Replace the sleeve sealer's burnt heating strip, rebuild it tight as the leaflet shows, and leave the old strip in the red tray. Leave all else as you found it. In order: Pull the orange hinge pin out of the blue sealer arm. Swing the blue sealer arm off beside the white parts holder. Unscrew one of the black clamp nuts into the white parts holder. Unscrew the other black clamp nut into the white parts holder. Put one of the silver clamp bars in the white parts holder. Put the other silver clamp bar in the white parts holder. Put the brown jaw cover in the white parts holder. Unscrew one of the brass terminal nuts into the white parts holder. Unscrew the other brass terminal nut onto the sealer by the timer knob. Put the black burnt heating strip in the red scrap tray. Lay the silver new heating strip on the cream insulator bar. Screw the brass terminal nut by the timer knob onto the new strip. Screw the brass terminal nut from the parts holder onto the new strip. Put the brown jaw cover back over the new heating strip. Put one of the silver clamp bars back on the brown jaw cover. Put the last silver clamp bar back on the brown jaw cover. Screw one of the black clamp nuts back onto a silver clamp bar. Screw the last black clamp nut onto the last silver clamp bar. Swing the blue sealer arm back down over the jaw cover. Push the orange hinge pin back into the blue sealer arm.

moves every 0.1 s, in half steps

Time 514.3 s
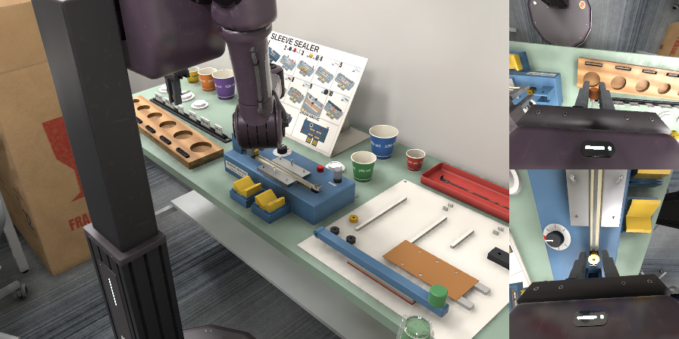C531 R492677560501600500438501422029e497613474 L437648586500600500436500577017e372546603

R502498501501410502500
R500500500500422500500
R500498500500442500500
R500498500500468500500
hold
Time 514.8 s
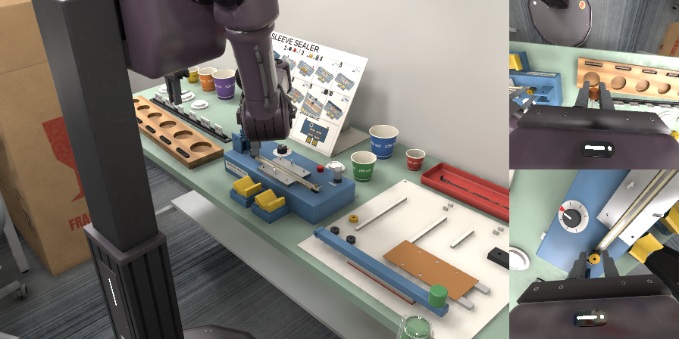C531 R492676561500600500488501401029e500612478 L437648586500600500436500577017e372546603

hold
hold
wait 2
R501504498
hold
hold
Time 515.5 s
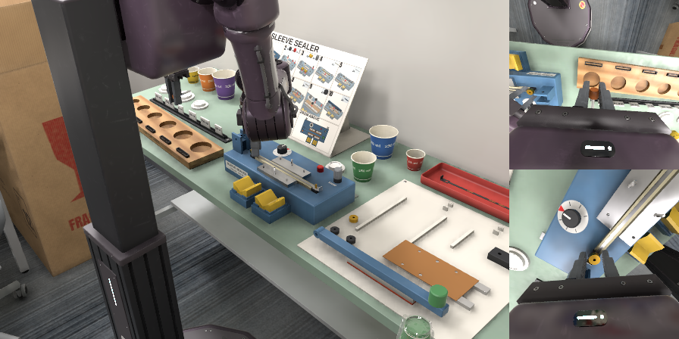C531 R492677561500600500487500401029e501612479 L437648586500600500436500577017e372546603

hold
R499498496500500500471
hold
hold
hold
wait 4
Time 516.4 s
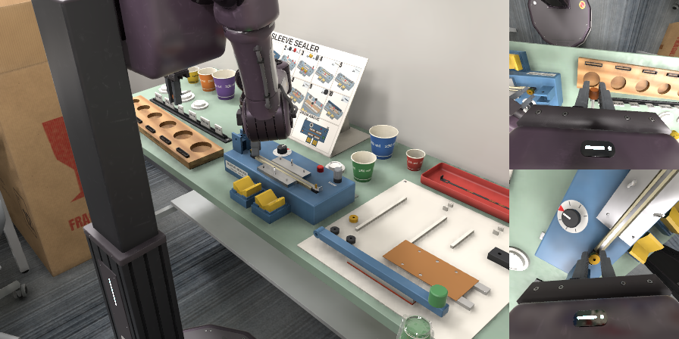C531 R492677561500600500487500401021e501612479 L437648586500600500436500577017e372546603

R501500496500518500500
R501500496500540500500
R498500494500558500500
R498500494500570500500
R498500494500574500500
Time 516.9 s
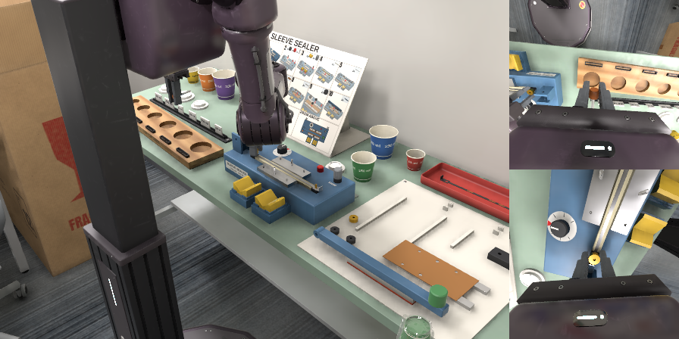C531 R492677560500600500448500414021e498613475 L437648586500600500436500577017e372546603

R498500494500576500500
R496500495500576500500
R497500497500574500500
R497500497500574500500
R497500497500572500500
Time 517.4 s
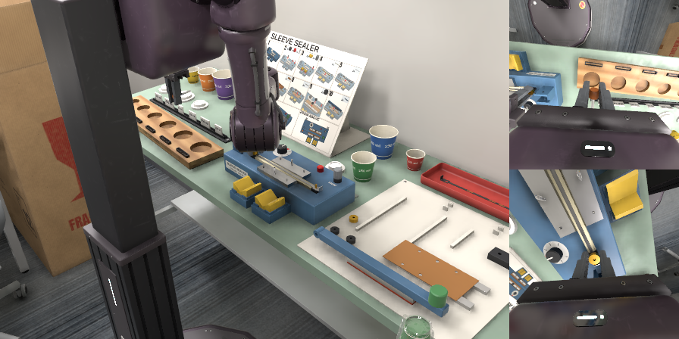C531 R491677560501600500405501470021e495613471 L437648586500600500436500577017e372546603

R497500497502562499500
R498500499502548499500
R498500499500526500500
hold
R499500498
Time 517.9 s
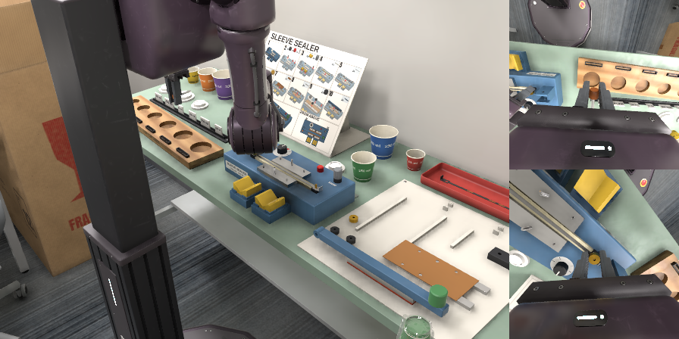C531 R491677560501600500400501506021e494614470 L437648586500600500436500577017e372546603

hold
R499500498500500500515
R499500498500500500508
hold
hold
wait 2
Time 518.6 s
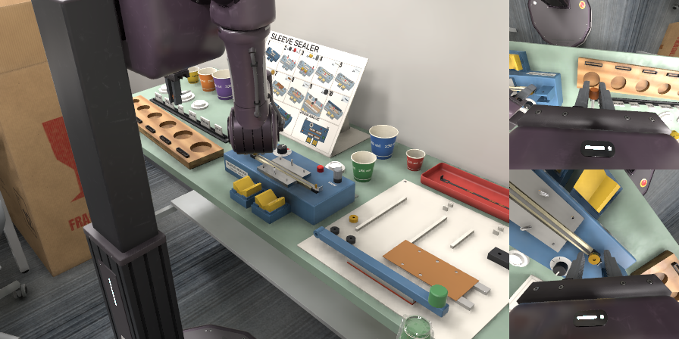C531 R491677560501600499400501506036e494614470 L437649586500600500436500577017e372546603

hold
hold
R501500496500500500504
hold
R499498498
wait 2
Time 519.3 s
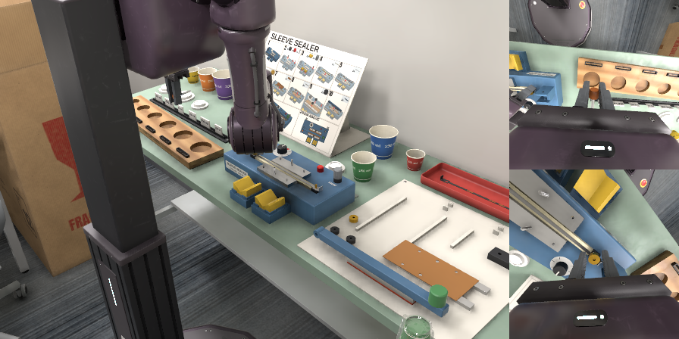C531 R491677560501600499400501506029e494614470 L437648586500600500436500577017e372546603

hold
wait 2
R501500498502476501500
R503500497501450502500
R503498497500430500500
R504498499500414500500
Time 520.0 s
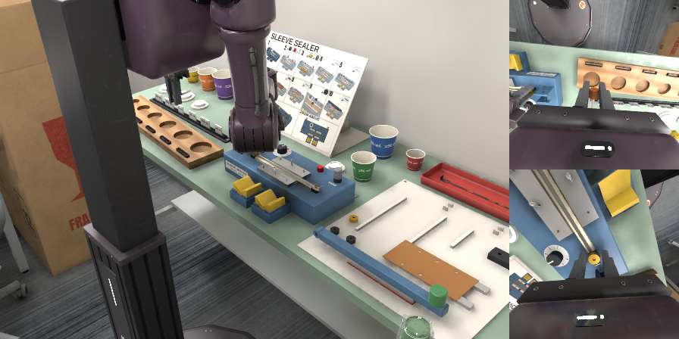C531 R491677560500600500407500464029e495614471 L437648586500600500436500577017e372546603

R504498499500408500500
R502498501500408500500
R502500499500408500500
R502498499500410500500
R502498499500422500500
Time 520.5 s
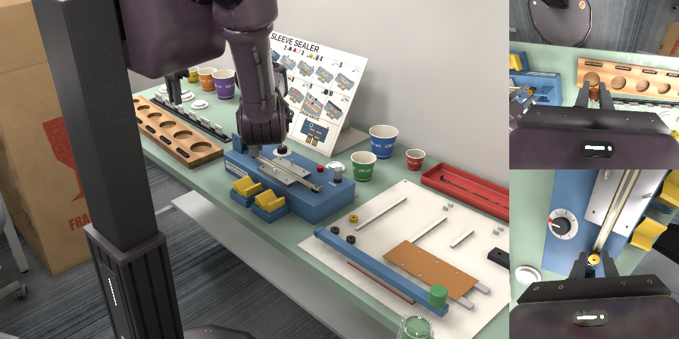C531 R492677561501600500467500406029e499612476 L437648586500600500436500577017e372546603

R500498500500442500500
R499498498500468500500
R499498498
hold
hold
R499500498500500500471
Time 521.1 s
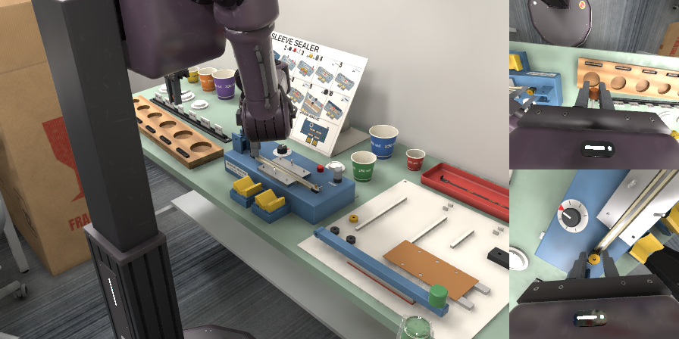C531 R492677561501600500487500401029e501612478 L437648586500600500436500577017e372546603

hold
R501498498
hold
hold
hold
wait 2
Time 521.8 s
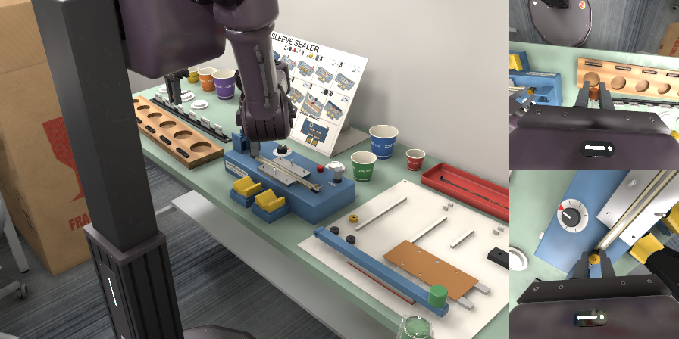C531 R492677561501600500488500401021e501612478 L437648586500600500436500577017e372546603

R501498496500520500500
R501498496500542500500
R501498496500558500500
R498498494500570500500
R498498494500574500500
